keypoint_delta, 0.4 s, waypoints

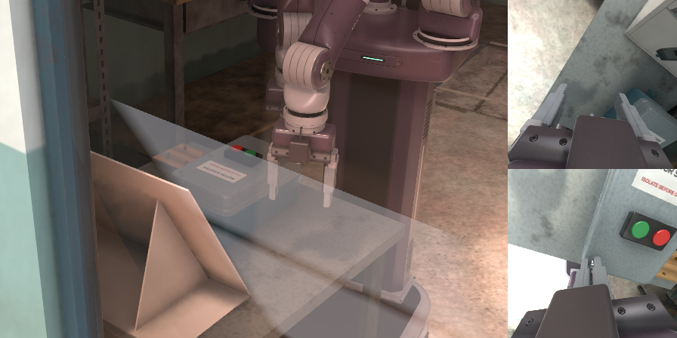R 86 699 1443, 0 100 0, -99 0 15, 8. L 94 679 1217, 0 100 0, -97 0 23, 80. Base. Camera 827, 1 46 89, 100 -2 0

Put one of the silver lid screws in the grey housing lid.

R500507500493499502507499500 L500500500500500500500500500 B500500500
